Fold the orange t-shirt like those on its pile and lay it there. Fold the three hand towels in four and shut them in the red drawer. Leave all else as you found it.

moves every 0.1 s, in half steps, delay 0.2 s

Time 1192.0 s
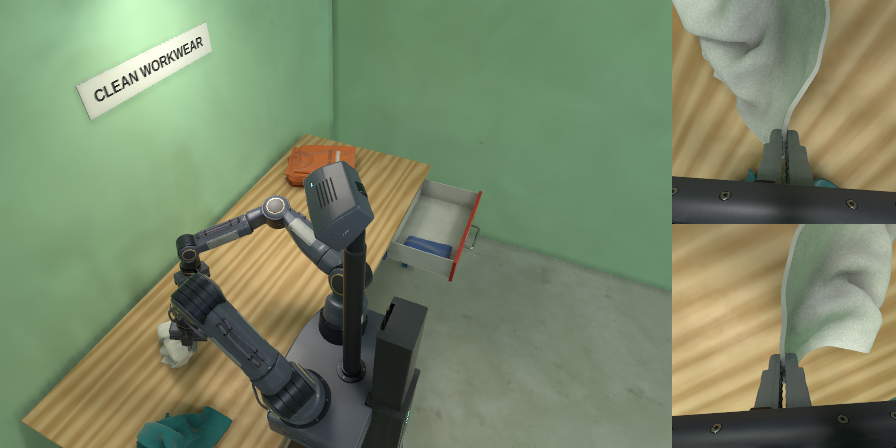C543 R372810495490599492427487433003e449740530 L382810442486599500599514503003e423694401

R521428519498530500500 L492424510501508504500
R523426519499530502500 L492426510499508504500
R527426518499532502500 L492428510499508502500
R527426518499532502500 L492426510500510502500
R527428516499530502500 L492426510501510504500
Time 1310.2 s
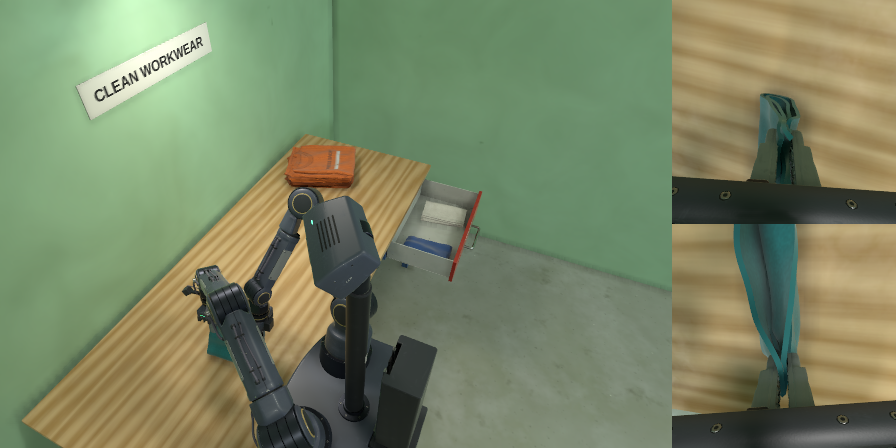C543 R434821452494599485531516594007e476706499 L393821466494599484531517593011e431722418

R490464478510478498500 L482462445510478498500
R491468480510476498500 L481464441510476498500
R491472480510476499500e487500489 L483470442510476498500
R491474482508474500500 L486474444508474498500
R492478485506472499500 L489478447504472499500
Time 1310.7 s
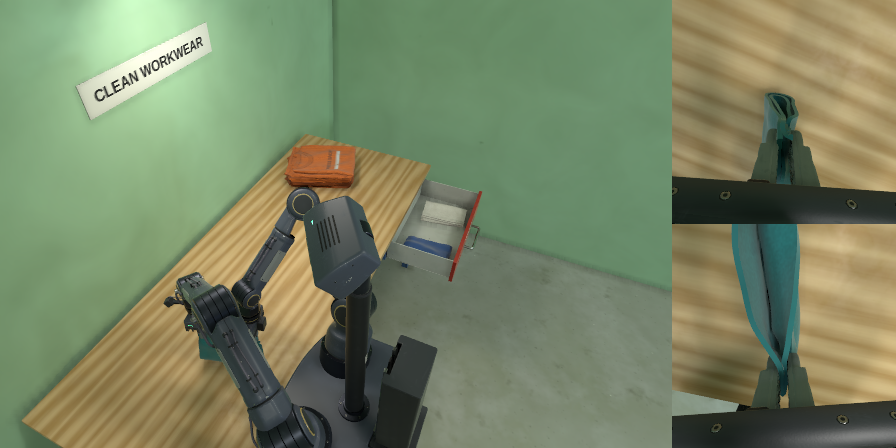C543 R431811447499600493514507599007e475702494 L389811454499600493514507599010e428708405

R491480488504470499500 L489480447502470501500
R489484488504470499500 L490482447502470501500
R487484491502468501500 L491484442502468501500
R485484491502468501500 L493484442502468500500
R484486494502468500500 L496486445502468500500
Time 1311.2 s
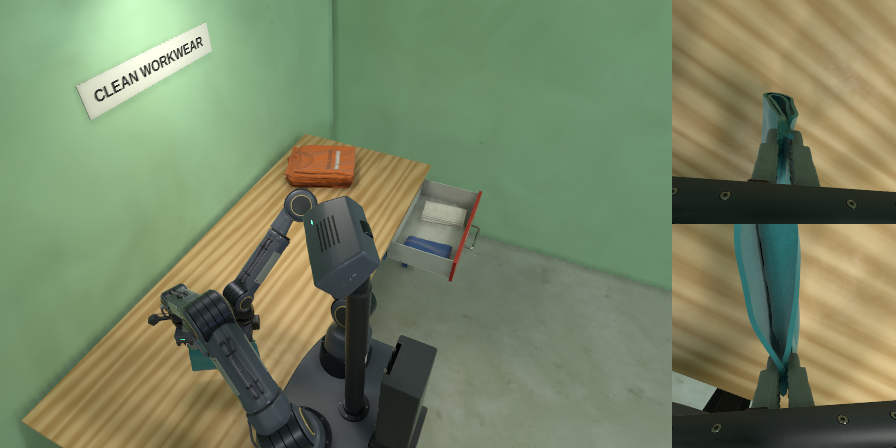C543 R428805444500600498490502599007e473703492 L385805440500600497490503599010e429700395

R482486494502468500500 L496486445502468501500
R482488494502468500500 L499488447502468501500
R484488494502468501500 L501488448500468500500
R482490494502468501500 L501490454500468500500
R482492494502468501500e483518506 L501490456500468500500
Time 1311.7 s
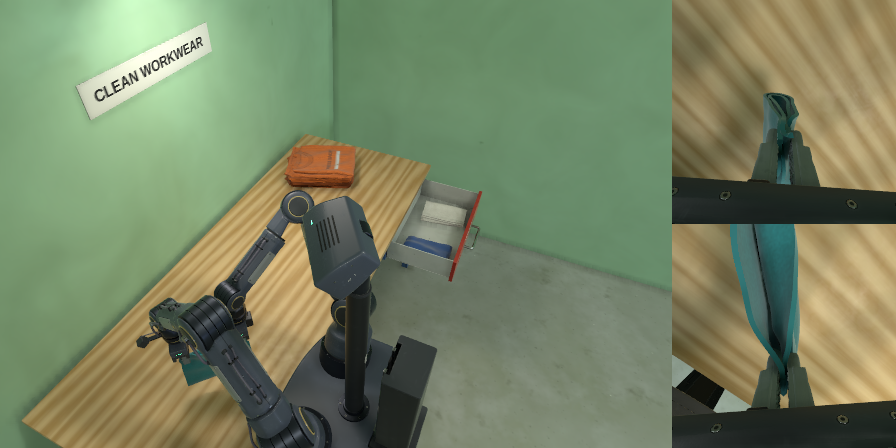C543 R424802442500600499462501593007e470705492 L384802426500600500463500593010e431694386

R480494495500468500500 L504492458500468502500
R480494495500468500500 L506492457500468500500
R478492495500468500500 L506492459500468500500
R478492493500468500500 L507492461500468500500
R478494493500470500500 L509494465500468500500
